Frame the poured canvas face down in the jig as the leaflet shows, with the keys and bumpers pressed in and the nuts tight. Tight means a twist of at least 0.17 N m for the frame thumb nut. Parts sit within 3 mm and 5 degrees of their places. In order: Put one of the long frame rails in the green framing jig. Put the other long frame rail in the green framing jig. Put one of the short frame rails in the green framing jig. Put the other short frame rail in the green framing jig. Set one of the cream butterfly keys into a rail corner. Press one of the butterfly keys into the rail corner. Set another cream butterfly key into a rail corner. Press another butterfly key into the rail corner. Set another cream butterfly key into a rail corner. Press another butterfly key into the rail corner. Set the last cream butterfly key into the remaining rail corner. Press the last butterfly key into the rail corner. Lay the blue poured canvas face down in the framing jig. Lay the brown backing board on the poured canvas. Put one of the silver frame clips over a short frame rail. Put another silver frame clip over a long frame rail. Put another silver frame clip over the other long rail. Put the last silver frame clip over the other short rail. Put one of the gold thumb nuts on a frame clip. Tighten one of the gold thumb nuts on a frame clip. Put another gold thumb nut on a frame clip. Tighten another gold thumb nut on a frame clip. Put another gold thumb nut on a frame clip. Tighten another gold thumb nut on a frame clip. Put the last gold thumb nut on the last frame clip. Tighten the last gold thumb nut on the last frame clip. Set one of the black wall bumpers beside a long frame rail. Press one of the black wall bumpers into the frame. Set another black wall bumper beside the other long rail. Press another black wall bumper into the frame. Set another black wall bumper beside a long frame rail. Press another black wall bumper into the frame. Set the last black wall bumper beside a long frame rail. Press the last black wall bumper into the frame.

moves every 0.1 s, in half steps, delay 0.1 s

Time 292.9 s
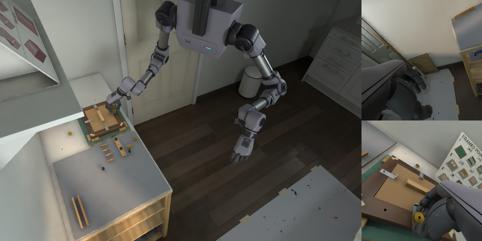C547 R408769514497600500408497460022t515528624i522565626m505564626r488542556l472540551e479709588 L584735410499600500547500588034t515477624i523429625m505429625r489460566l473462560e644690497

R500498502498390500500t500498500i500503500
R498498500498396498500i500502500r500499504l500499504
R498498500498402498500r500499505l501498505
R496498502498404498500i500501500r500499505l501498506
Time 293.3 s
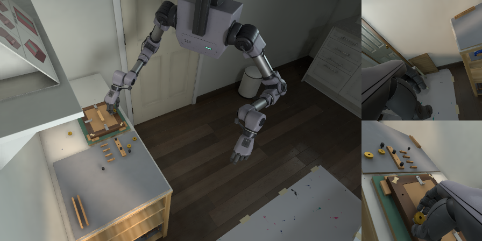C547 R408769515498600498463497407029t515525624i522568625m505569626r488542558l473539553e462699603 L584735410499600500547500588034t515477624i523429625m505429625r489460566l473462560e644690497

R496498502500402498500r500499505l500499505
R496496500500398498500r500499505
R498496498500394496500l500500502
R500498498500390496500
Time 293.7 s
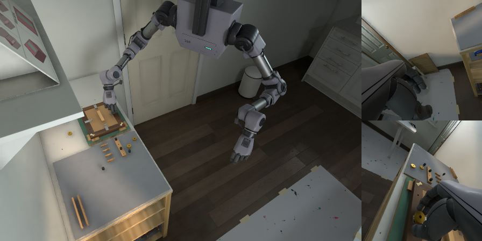C547 R407769515500600498535498406029t515525624i522569625m505569626r489540565l473538559e443691600 L584735410499600500547500588034t515477624i523429625m505429625r489460566l473462560e644690497

R500498498500390496500m500499500
R500500498500388498500t500504500i500497500m500495500
R498500496502388498500t500505500i500496500m500494500
R500500498504420498500i500496500m500494500
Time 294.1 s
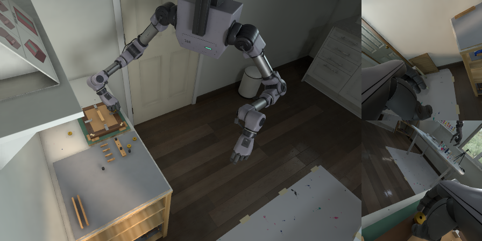C547 R407769515502600498592497461025t515527624i522567625m505566626r489540566l473538559e437696578 L583735410499600500547500588034t515477624i523429625m505429625r489460566l473462560e644690497

R502498498504464498500t500504500i500496500m500499499
Rt500499500i500496500
Ri500495500
Rt500503499i500499500m500498500
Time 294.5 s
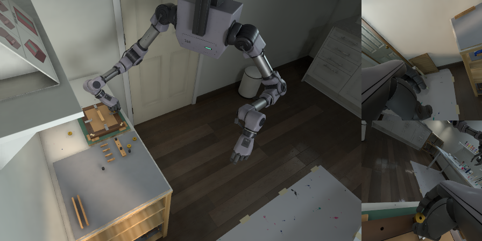C547 R407769515504600500599496486021t515528625i522563625m505564625r489540566l473538559e438698565 L584735410499600500547500588034t515477624i523429625m505429625r489460566l473462560e644690497

R500500500500532500500t501508498i500498499m500496499r500500499l500500499
R498500500500576502500t501510498i500497499m500496499r500500497l500500497
R500500502500604502500t501510498i500496499m500496499
R502500500498610500500t501509498i500494498m500495498r500500497l500500498
